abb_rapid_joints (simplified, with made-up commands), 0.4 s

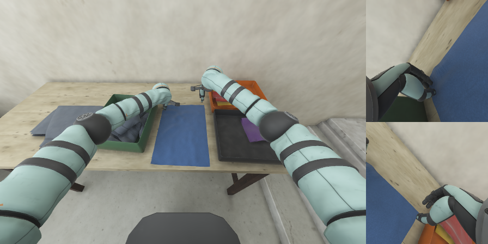R joints 80 26 -49 52 65 -79 63, 712 -107 877, -4 0 -100, 100 0 -4, 24, tips 13 21 105, 18 58 106, 3 58 105. L joints 80 24 -67 50 60 -71 70, 704 107 814, 1 15 -99, -100 0 -1, 10, tips 13 -28 104, 17 -50 106, 3 -51 106. Torso joints 202. Base. Head 0 40. Camera 168 0 1321, 64 0 -77, 0 -100 0
T_ROB_R: MoveAbsJ [79.5,25.7,-49.1,52.4,64.6,-78.9,62.6], v10, fine, tool0;
T_ROB_R: g_MoveTo 24.1;
T_ROB_R: Set_thumb [13.0,21.0,104.5];
T_ROB_R: Set_index [17.7,57.6,105.7];
T_ROB_R: Set_middle [3.3,57.7,105.3];
T_ROB_L: MoveAbsJ [80.3,24.1,-66.9,50.3,60.1,-71.2,69.5], v10, fine, tool0;
T_ROB_L: g_MoveTo 10.2;
T_ROB_L: Set_thumb [12.7,-27.8,104.2];
T_ROB_L: Set_index [17.4,-50.0,105.5];
T_ROB_L: Set_middle [3.4,-51.3,105.5];
Set_torso [202.1];
Set_base [0.0,0.0,0.0];
Set_head [0.0,40.0];

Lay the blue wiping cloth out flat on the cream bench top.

T_ROB_R: MoveAbsJ [79.5,25.8,-49.1,52.6,64.6,-79.0,62.7], v10, fine, tool0;
T_ROB_R: g_MoveTo 24.2;
T_ROB_R: Set_thumb [12.9,20.6,104.9];
T_ROB_R: Set_index [17.7,57.8,105.7];
T_ROB_R: Set_middle [3.4,56.9,105.1];
T_ROB_L: MoveAbsJ [80.7,25.0,-66.3,52.0,61.1,-73.2,70.0], v30, fine, tool0;
T_ROB_L: g_MoveTo 11.2;
T_ROB_L: Set_thumb [12.8,-27.7,104.2];
T_ROB_L: Set_index [18.4,-51.5,105.5];
T_ROB_L: Set_middle [4.2,-51.1,105.2];
Set_base [0.1,0.0,0.0];
